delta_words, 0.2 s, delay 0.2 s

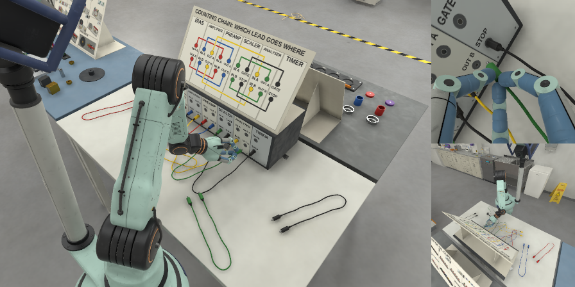R 71 847 759, 77 58 29, -39 77 -50, 7, tips 0 -19 147, 7 -2 141, -7 -2 141. Base. Camera 925, 0 72 69, 100 0 0

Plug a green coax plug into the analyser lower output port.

R right 12 down 4 away 16 tipnear 3 ccw 15 tipleft 2 open 1t500500500i485498492m515499491
